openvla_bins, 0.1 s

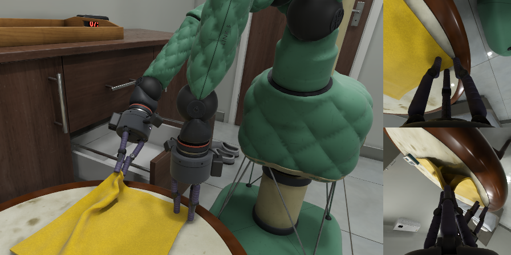R -167 99 614, -19 84 -51, 20 54 82, 6. L -11 178 579, -9 92 39, 52 -29 80, 28. Camera 912, 9 -91 -40

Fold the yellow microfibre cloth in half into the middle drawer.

128 128 128 128 128 128 15 128 128 128 128 128 128 70
